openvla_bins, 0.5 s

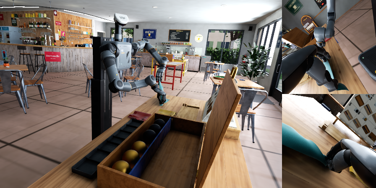R 177 73 1564, -3 97 26, 91 14 -39, 0, tips 17 45 121, 24 57 124, 6 55 124, -13 52 121. L 174 -140 1771, -9 98 16, 28 -13 95, 70, tips 18 -4 121, 28 -90 124, 6 -90 124, -16 -90 121. Base. Camera 495, 6 -96 -26

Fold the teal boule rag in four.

137 84 124 121 120 109 0 128 128 128 128 128 128 128 128 128 128 127 128 145 114 116 118 122 128 217 128 128 128 128 128 128 128 128 128 128 128 128 128 128 128
